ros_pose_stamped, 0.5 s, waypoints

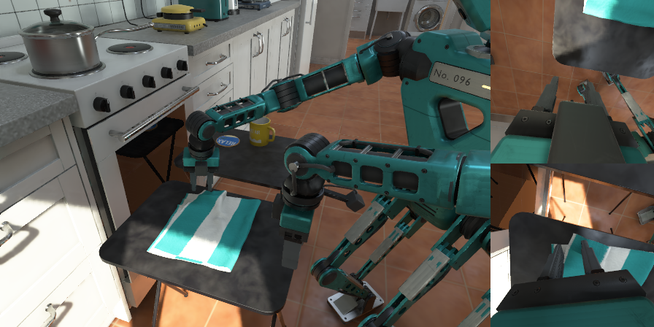R 549 -358 621, 0 -17 -99, -94 35 -6, 35. L 489 25 705, 1 -1 -100, -70 -71 0, 52. Camera 756 357 1160, -37 -76 -53, -90 43 1
right_pose: {position: {x: 0.5486, y: -0.3583, z: 0.6209}, orientation: {x: 0.567, y: -0.819, z: 0.067, w: 0.049}}
right_gripper: {position: 0.0350}
left_pose: {position: {x: 0.4891, y: 0.0253, z: 0.7052}, orientation: {x: 0.925, y: -0.379, z: 0.006, w: 0.000}}
left_gripper: {position: 0.0525}

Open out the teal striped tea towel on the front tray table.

right_pose: {position: {x: 0.5280, y: -0.3610, z: 0.6288}, orientation: {x: 0.321, y: -0.947, z: 0.001, w: 0.000}}
right_gripper: {position: 0.0300}
left_pose: {position: {x: 0.4891, y: 0.0254, z: 0.7051}, orientation: {x: 0.925, y: -0.379, z: 0.006, w: 0.000}}
